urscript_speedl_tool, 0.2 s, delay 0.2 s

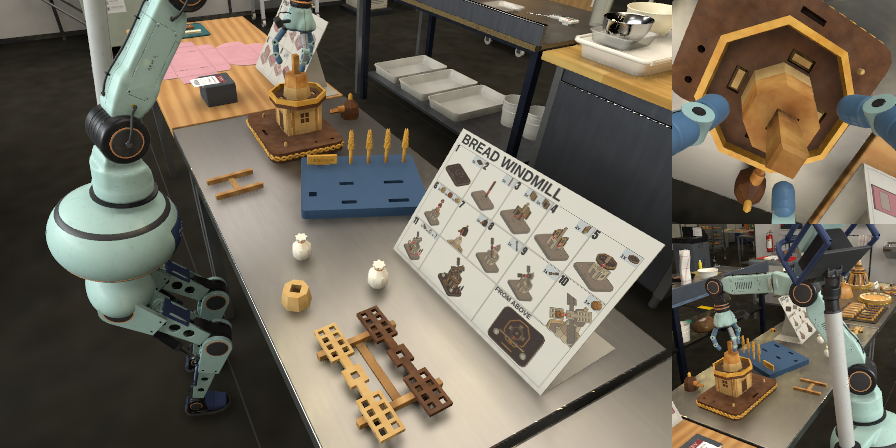R -117 454 1357, -13 99 -7, -42 1 91, 78, tips 0 -48 147, 41 23 147, -41 23 147. Base. Camera 690, 0 61 79, 100 0 0

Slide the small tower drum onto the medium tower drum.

speedl(in_tool([0.046, -0.258, 0.003, -0.01, -0.03, 0.19]), a=5)
rq_move(106)
set_thumb([0.000, 0.000, 0.000])
set_index([0.000, 0.000, 0.000])
set_middle([0.000, 0.000, 0.000])
set_base([0.000, 0.000, 0.00])
